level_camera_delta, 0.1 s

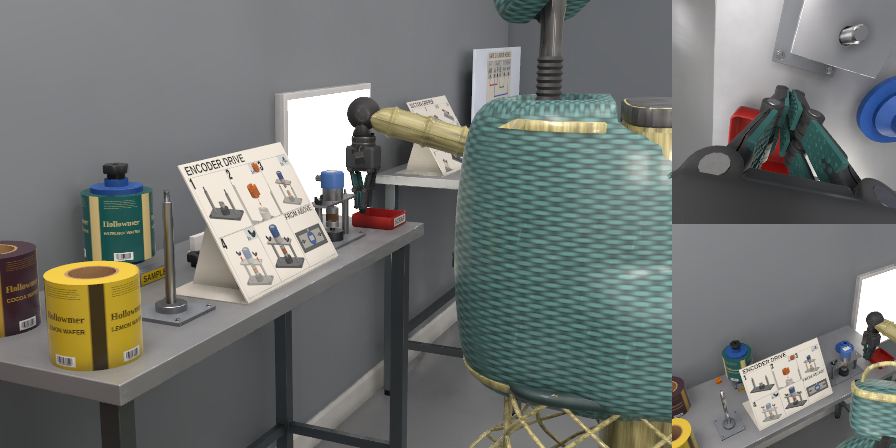R 70 437 2354, -1 100 -1, -89 0 46, 3. Camera 519, 0 21 98, 100 0 0

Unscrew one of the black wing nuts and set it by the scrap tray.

R501533502499505501497
